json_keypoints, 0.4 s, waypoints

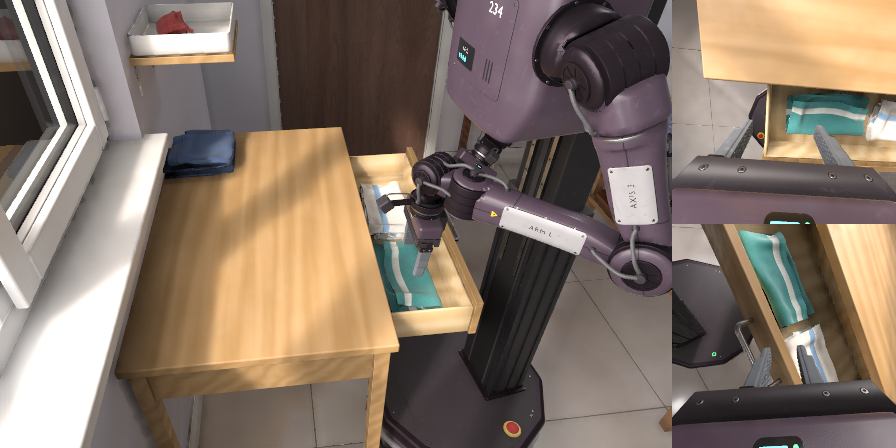R -5 -228 779, 62 11 -77, 73 -43 53, 34. L 220 37 859, 7 -5 -100, -15 -99 4, 83. Base. Camera 587 738 1577, -21 -74 -64, -96 27 0
{"right": {"points": [-80.2, -241.9, 872.1, -25.2, -216.6, 765.0, 14.5, -239.8, 793.6]}, "left": {"points": [211.4, 43.3, 978.6, 212.1, -13.5, 861.0, 227.7, 88.2, 857.0]}, "base": [0.0, 0.0, 0.000]}

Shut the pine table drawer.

{"right": {"points": [-125.9, -253.7, 823.7, -61.6, -227.9, 722.5, -24.6, -238.7, 756.1]}, "left": {"points": [221.0, 52.1, 990.4, 222.1, -8.0, 873.6, 238.5, 97.6, 868.4]}, "base": [-0.1, -1.1, 0.001]}
